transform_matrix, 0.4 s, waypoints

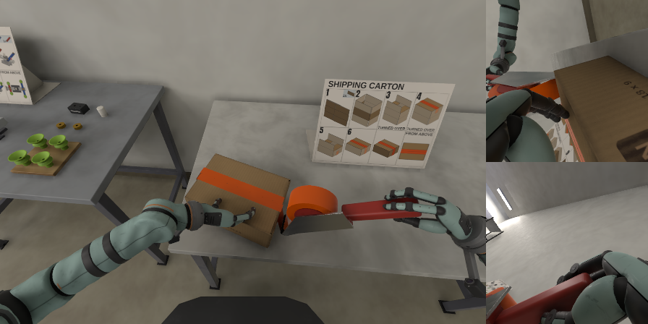R 305 -282 265, 47 78 -42, 17 38 91, 17, tips 17 20 105, 22 49 105, 3 51 105. L 385 22 114, 74 -36 -56, 39 92 -7, 81, tips 11 7 102, 18 -82 106, 3 -90 105. Base. Head 0 45. Camera 117 -1 620, 64 0 -77, 0 -100 0
right matrix: -0.869 0.170 0.466 0.305 0.493 0.382 0.781 -0.282 -0.045 0.908 -0.416 0.265; gripper: 0.017; thumb: 0.017 0.020 0.105; index: 0.022 0.049 0.105; middle: 0.003 0.051 0.105
left matrix: -0.541 0.392 0.744 0.385 0.171 0.917 -0.359 0.022 -0.824 -0.067 -0.563 0.114; gripper: 0.081; thumb: 0.011 0.007 0.102; index: 0.018 -0.082 0.106; middle: 0.003 -0.090 0.105
base: 0.000 0.000 0.000
head: -0.001 0.781

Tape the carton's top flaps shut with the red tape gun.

right matrix: -0.814 0.143 0.563 0.320 0.576 0.319 0.753 -0.282 -0.072 0.937 -0.342 0.279; gripper: 0.002; thumb: 0.021 0.054 0.091; index: 0.017 0.033 0.097; middle: 0.003 0.042 0.100
left matrix: -0.548 0.378 0.746 0.387 0.183 0.925 -0.334 0.024 -0.816 -0.046 -0.576 0.106; gripper: 0.065; thumb: 0.017 0.007 0.102; index: 0.024 -0.074 0.107; middle: 0.004 -0.090 0.105
